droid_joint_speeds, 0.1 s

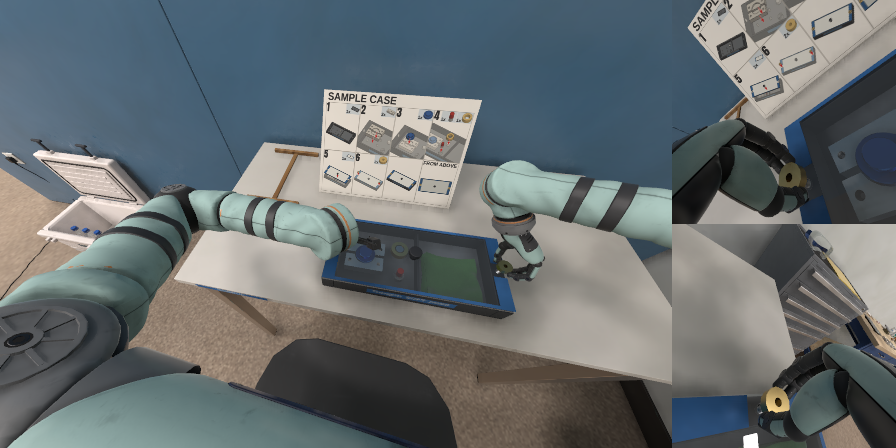R joints 81 58 -87 99 144 -137 -120, 420 -286 934, 0 0 -100, -65 -76 0, 23, tips 13 20 104, 18 56 105, 3 56 105. L joints 60 41 -67 129 87 -143 162, 400 103 935, 0 0 -100, -94 -33 0, 24, tips 12 -21 104, 18 -57 105, 4 -58 105. Torso joints 281. Base. Head 14 49. Camera 114 19 1400, 57 16 -80, 25 -97 -2

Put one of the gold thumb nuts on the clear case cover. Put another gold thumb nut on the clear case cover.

[-0.02, -0.02, 0.01, -0.01, -0.03, 0.01, -0.01, 0.90, 0.000, 0.000, 0.000, 0.000, 0.000, 0.000, 0.000, 0.000, 0.000, -0.06, -0.01, 0.01, -0.03, -0.11, 0.06, -0.09, 0.89, 0.000, 0.000, 0.000, 0.000, 0.000, 0.000, 0.000, 0.000, 0.000, 0.000, 0.000, 0.000, 0.00, 0.00, 0.00]
